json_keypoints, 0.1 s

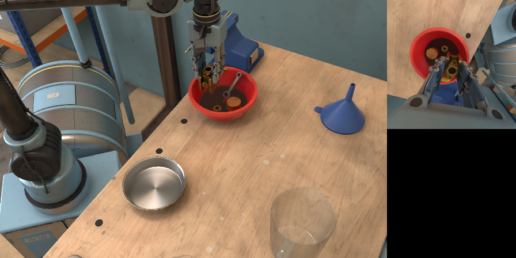R 274 518 1009, 0 -1 -100, -61 -79 0, 36. Camera 1053 351 1701, -65 9 -76, 22 97 -7
{"arm": {"points": [273.1, 518.8, 1129.1, 290.4, 540.3, 1009.0, 256.6, 496.0, 1009.2]}}

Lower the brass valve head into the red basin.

{"arm": {"points": [264.7, 524.7, 1102.6, 271.3, 531.9, 982.6, 259.2, 516.0, 982.6]}}
